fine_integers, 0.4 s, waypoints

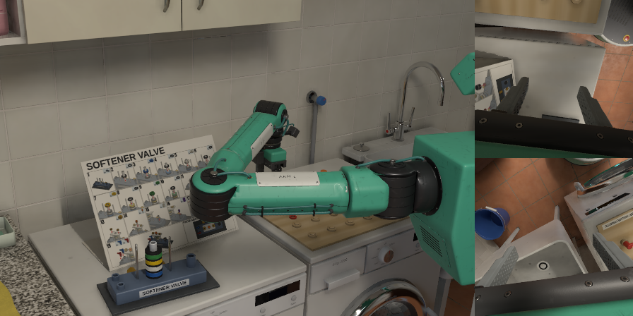R 461 -332 216, 0 0 -100, 0 100 0, 110. L 416 427 189, 0 0 -100, -97 -23 0, 72. Base. Camera -1030 911 869, 90 -25 -37, -26 -97 2
46061,-33229,21587,1,-31395,15,11000,41552,42737,18935,24606,-19478,5,7175,0,0,0

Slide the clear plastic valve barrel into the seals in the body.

46047,-33253,21583,1,-31406,-4,11000,47852,28804,17963,24584,-19488,78,7175,0,0,1
